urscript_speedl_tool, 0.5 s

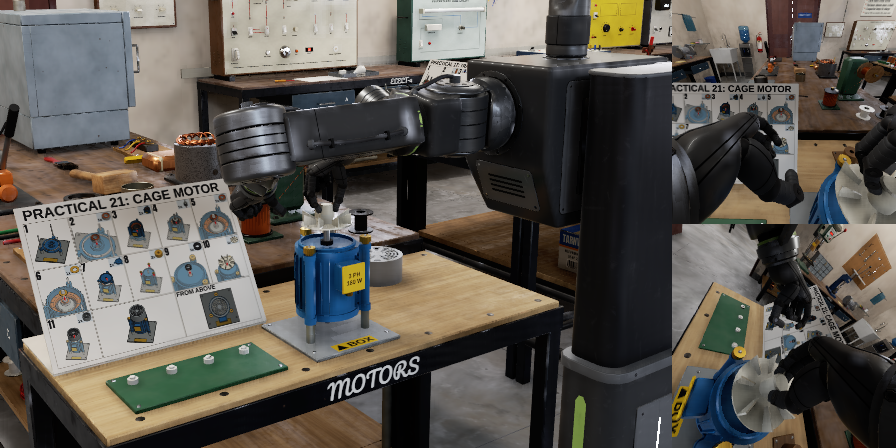R -21 403 1557, 0 100 1, -100 0 -8, 16, tips 13 23 105, 20 53 105, 5 51 106, -8 36 47, -18 35 43. L -126 406 1522, 37 76 53, 81 0 -58, 22, tips 14 -15 91, 13 -64 91, 5 -37 62, -9 -33 55, -18 -33 50. Base. Camera 1412, 0 27 96, 100 1 0

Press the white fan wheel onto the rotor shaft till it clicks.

speedl(in_tool([0.002, 0.001, 0.025, 0.00, 0.00, 0.00]), a=5) # right
rq_move(252) # right
set_thumb([-0.003, 0.001, 0.000]) # right
set_index([0.000, 0.000, 0.000]) # right
set_middle([0.000, 0.000, 0.000]) # right
set_ring([0.000, 0.000, 0.000]) # right
set_little([0.000, 0.000, 0.000]) # right
speedl(in_tool([0.000, 0.000, 0.000, 0.00, 0.00, 0.00]), a=5) # left
rq_move(185) # left
set_thumb([0.000, 0.000, 0.000]) # left
set_index([0.000, 0.000, 0.000]) # left
set_middle([0.000, 0.000, 0.000]) # left
set_ring([0.000, 0.000, 0.000]) # left
set_little([0.000, 0.000, 0.000]) # left
set_base([0.000, 0.000, 0.000])
